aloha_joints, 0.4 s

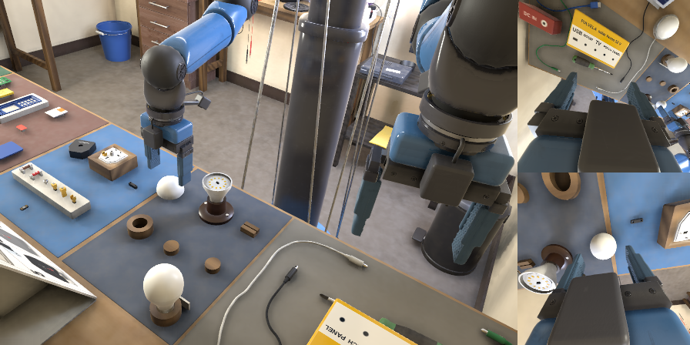R joints 3 -12 101 0 -88 14, 355 -230 60, 0 0 -100, -29 -96 0, 77. L joints -3 32 82 0 -115 3, 609 192 282, 0 0 -100, 0 -100 0, 94. Torso joints 830. Base. Camera 949 105 570, -78 -19 -60, -30 95 9
[-0.044, 0.565, 1.438, 0.000, -2.003, 0.044, 1.00, 0.050, -0.215, 1.755, -0.002, -1.543, 0.248, 0.82, 0.830, 0.000, 0.000, 0.000]

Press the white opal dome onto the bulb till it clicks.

[-0.044, 0.564, 1.440, 0.000, -2.004, 0.044, 1.00, 0.046, -0.197, 1.629, -0.002, -1.432, 0.251, 0.82, 0.830, 0.000, 0.000, 0.001]
